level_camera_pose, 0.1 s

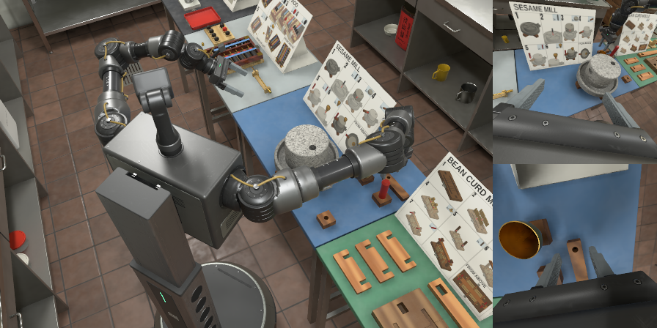R 430 1315 1020, -2 100 3, 89 0 45, 53. L -98 1070 1277, 81 57 -9, -11 0 -99, 110. Base. Camera 1370, -6 77 64, 100 8 0
R608829505498600503589500545053 L476767569581557491489500401110 B500500500

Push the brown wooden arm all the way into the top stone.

R607835506500600499590500544053
